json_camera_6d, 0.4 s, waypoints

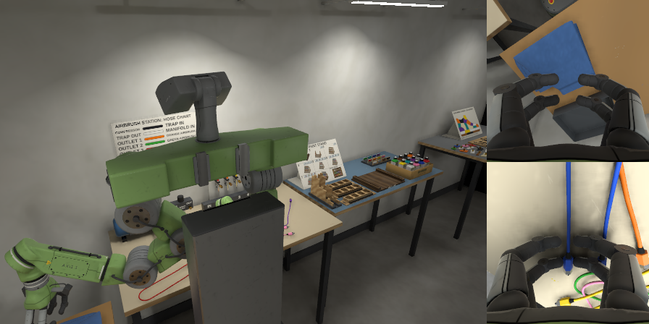R -84 443 1495, 2 92 39, 7 -39 92, 15, tips 18 -16 131, 18 15 131, -18 15 131, -18 -15 130. L -591 489 892, 3 92 38, 0 39 -92, 25, tips 19 21 130, 18 -20 131, -18 -20 130, -18 21 131. Base. Camera 982, -3 -92 -39
{"right": {"position": [-0.084, 0.443, 1.495], "rotation": [-0.997, -0.010, 0.076, 0.074, -0.390, 0.918], "gripper": 0.015, "thumb": [0.018, -0.016, 0.131], "index": [0.018, 0.015, 0.131], "middle": [-0.018, 0.015, 0.131], "ring": [-0.018, -0.015, 0.130]}, "left": {"position": [-0.591, 0.489, 0.892], "rotation": [1.000, -0.024, -0.013, -0.003, 0.385, -0.923], "gripper": 0.025, "thumb": [0.019, 0.021, 0.130], "index": [0.018, -0.020, 0.131], "middle": [-0.018, -0.020, 0.130], "ring": [-0.018, 0.021, 0.131]}, "base": [0.000, 0.000, 0.000]}

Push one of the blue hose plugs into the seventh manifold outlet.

{"right": {"position": [-0.083, 0.444, 1.495], "rotation": [-0.997, -0.012, 0.077, 0.076, -0.390, 0.918], "gripper": 0.002, "thumb": [0.018, -0.010, 0.131], "index": [0.018, 0.007, 0.131], "middle": [-0.018, 0.015, 0.131], "ring": [-0.018, -0.015, 0.131]}, "left": {"position": [-0.591, 0.489, 0.892], "rotation": [1.000, -0.024, -0.013, -0.003, 0.386, -0.923], "gripper": 0.026, "thumb": [0.019, 0.022, 0.130], "index": [0.018, -0.020, 0.131], "middle": [-0.018, -0.020, 0.131], "ring": [-0.018, 0.021, 0.130]}, "base": [0.000, 0.000, 0.000]}
